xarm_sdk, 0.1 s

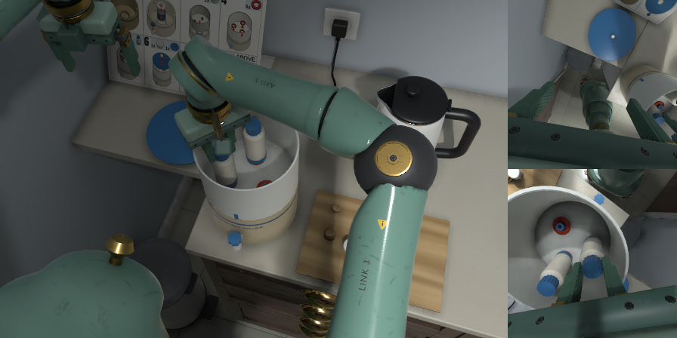R 475 -24 247, 0 0 -100, -61 80 0, 29. L 560 189 352, 0 0 -100, 0 -100 0, 110. Camera 60 -184 919, 49 12 -86, 14 -99 -6
right.set_servo_cartesian([474.6, -23.8, 247.5, 179.9, 0.1, -142.7])
right.set_gripper_position(225)
left.set_servo_cartesian([560.2, 189.4, 352.5, -180.0, 0.0, 0.0])
left.set_gripper_position(850)

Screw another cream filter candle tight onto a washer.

right.set_servo_cartesian([474.3, -23.4, 247.2, 179.9, 0.0, -165.6])
right.set_gripper_position(0)
